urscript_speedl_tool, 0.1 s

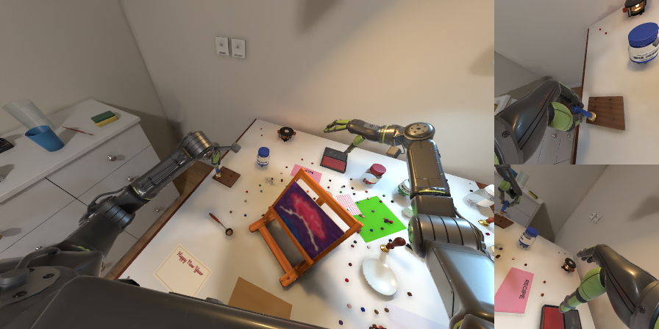R 355 424 505, -36 87 35, -63 -50 59, 96, tips 15 -12 123, 21 106 124, 4 106 125, -13 107 122, -28 104 102. L -127 502 452, -2 100 0, 4 1 -100, 6, tips 15 -36 124, 24 -56 125, 6 -57 125, -10 -43 56, -22 -41 51. Base. Head 10 48. Camera 591, 0 74 67, 100 0 0

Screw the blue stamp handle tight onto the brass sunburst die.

speedl(in_tool([0.000, 0.000, 0.000, 0.00, 0.00, 0.00]), a=5) # right
rq_move(0) # right
set_thumb([0.000, 0.000, 0.000]) # right
set_index([0.000, 0.000, 0.000]) # right
set_middle([0.000, 0.000, 0.000]) # right
set_ring([0.000, 0.000, 0.000]) # right
set_little([0.000, 0.000, 0.000]) # right
speedl(in_tool([-0.008, -0.003, 0.010, 0.04, -0.01, 1.74]), a=5) # left
rq_move(255) # left
set_thumb([0.000, -0.010, -0.010]) # left
set_index([0.000, 0.000, 0.000]) # left
set_middle([0.000, 0.000, 0.000]) # left
set_ring([0.000, 0.000, 0.000]) # left
set_little([0.000, 0.000, 0.000]) # left
set_base([0.000, 0.000, 0.00])
set_head([0.00, 0.00])
